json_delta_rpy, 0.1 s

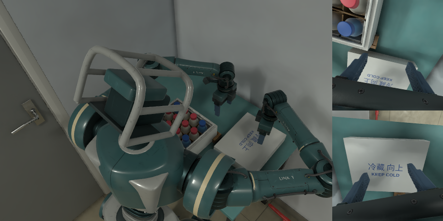R 459 -257 943, 3 2 -100, -100 -5 -3, 80. L 508 -57 944, -1 -1 -100, 98 -18 0, 80. Base. Camera -251 -338 1883, 51 40 -76, 53 -84 -9

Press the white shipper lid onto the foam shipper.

{"right": {"position": {"x": 4.3, "y": -13.8, "z": 0.0}, "rotation": {"roll": 0.2, "pitch": 0.7, "yaw": -3.2}}, "left": {"position": {"x": 1.7, "y": -5.3, "z": -0.2}}}
